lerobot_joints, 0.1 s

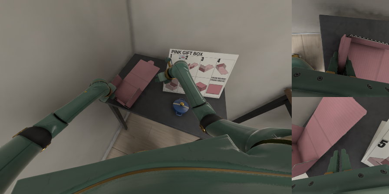R joints 27 15 -14 94 61 -93 27, 562 -181 973, 50 35 -79, 34 -92 -19, 7. L joints 44 25 -59 87 55 -89 121, 536 143 903, 41 -3 -91, 63 -71 31, 13. Torso joints 435. Base. Camera 107 -13 1461, 56 -11 -82, -19 -98 0
{"right_j1.pos": 27.1, "right_j2.pos": 15.2, "right_j3.pos": -13.7, "right_j4.pos": 93.6, "right_j5.pos": 60.7, "right_j6.pos": -92.5, "right_j7.pos": 27.4, "right_grip.pos": 7, "left_j1.pos": 44.0, "left_j2.pos": 25.1, "left_j3.pos": -58.5, "left_j4.pos": 87.2, "left_j5.pos": 55.1, "left_j6.pos": -89.1, "left_j7.pos": 121.1, "left_grip.pos": 12, "t1.pos": 435.2, "forward.pos": 0.0, "left.pos": 0.0, "turn_left.pos": 0.0}

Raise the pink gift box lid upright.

{"right_j1.pos": 25.3, "right_j2.pos": 13.5, "right_j3.pos": -11.9, "right_j4.pos": 93.4, "right_j5.pos": 56.1, "right_j6.pos": -88.0, "right_j7.pos": 31.6, "right_grip.pos": 8, "left_j1.pos": 43.8, "left_j2.pos": 25.7, "left_j3.pos": -58.3, "left_j4.pos": 87.3, "left_j5.pos": 54.9, "left_j6.pos": -87.5, "left_j7.pos": 119.7, "left_grip.pos": 8, "t1.pos": 435.2, "forward.pos": -0.1, "left.pos": 0.0, "turn_left.pos": 0.0}
